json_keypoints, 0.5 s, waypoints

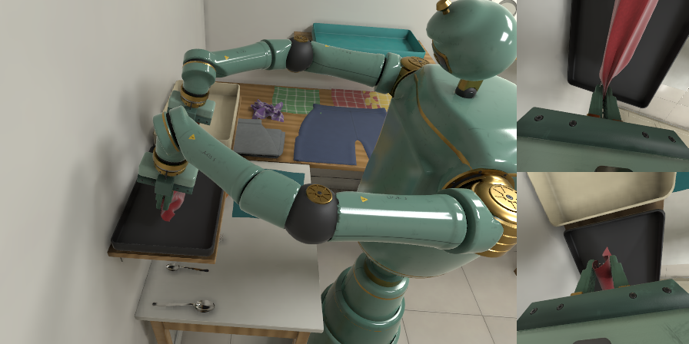R 626 -119 436, 24 0 -97, -97 0 -24, 26. L 629 124 435, 24 -1 -97, -97 0 -24, 4. Base. Camera 428 645 1028, 0 -74 -68, -100 -4 5
{"right": {"points": [597.9, -119.1, 552.6, 648.8, -119.1, 441.6, 604.1, -119.1, 430.6]}, "left": {"points": [600.5, 124.5, 551.6, 617.2, 124.0, 432.2, 640.5, 123.9, 437.8]}, "base": [0.0, 0.0, 0.000]}

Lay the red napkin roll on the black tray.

{"right": {"points": [648.1, -118.7, 517.1, 706.1, -118.4, 410.4, 671.0, -118.4, 397.8]}, "left": {"points": [650.3, 122.7, 515.5, 680.9, 122.6, 398.9, 701.1, 122.5, 406.2]}, "base": [0.1, 0.0, 0.000]}
